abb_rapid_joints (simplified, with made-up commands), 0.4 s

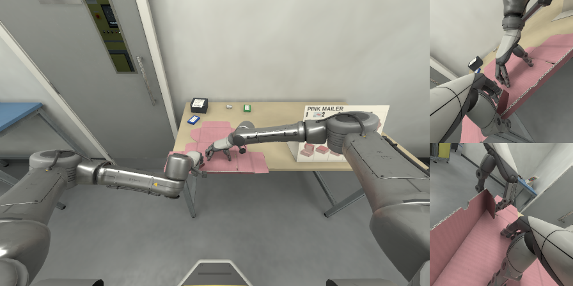R joints 73 40 -92 94 94 -30 -22, 630 -23 16, 1 2 -100, 13 99 2, 102, tips 9 -7 134, 25 109 136, 6 113 134, -11 113 131. L joints 54 47 -88 127 11 -77 94, 540 83 51, 9 -1 -100, -98 18 -9, 46, tips 14 -22 134, 25 -85 136, 7 -82 135, -11 -84 131. Torso joints 816. Base. Head 0 45. Camera 136 1 637, 71 0 -71, 0 -100 0
T_ROB_R: MoveAbsJ [72.9,40.2,-91.5,93.7,93.8,-30.0,-22.4], v10, fine, tool0;
T_ROB_R: g_MoveTo 102.3;
T_ROB_R: Set_thumb [9.1,-7.3,133.7];
T_ROB_R: Set_index [24.5,109.5,135.8];
T_ROB_R: Set_middle [6.0,112.9,134.3];
T_ROB_R: Set_ring [-11.2,113.0,131.4];
T_ROB_L: MoveAbsJ [54.4,47.5,-88.2,127.0,11.0,-77.4,94.0], v10, fine, tool0;
T_ROB_L: g_MoveTo 45.6;
T_ROB_L: Set_thumb [13.8,-21.7,133.9];
T_ROB_L: Set_index [25.0,-85.0,135.5];
T_ROB_L: Set_middle [6.7,-82.0,135.2];
T_ROB_L: Set_ring [-11.3,-83.6,131.1];
Set_torso [815.7];
Set_base [0.0,0.0,0.0];
Set_head [0.0,44.9];

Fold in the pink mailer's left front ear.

T_ROB_R: MoveAbsJ [72.8,39.7,-92.0,92.9,94.0,-30.7,-22.5], v20, fine, tool0;
T_ROB_R: g_MoveTo 103.2;
T_ROB_R: Set_thumb [8.4,-8.3,133.3];
T_ROB_R: Set_index [24.8,111.3,135.4];
T_ROB_R: Set_middle [6.1,112.3,135.4];
T_ROB_R: Set_ring [-11.2,113.7,131.4];
T_ROB_L: MoveAbsJ [54.9,47.0,-87.8,126.0,11.9,-76.9,93.5], v20, fine, tool0;
T_ROB_L: g_MoveTo 38.4;
T_ROB_L: Set_thumb [14.2,-22.2,134.0];
T_ROB_L: Set_index [25.2,-84.9,135.6];
T_ROB_L: Set_middle [6.7,-72.7,135.2];
T_ROB_L: Set_ring [-11.4,-71.9,131.2];
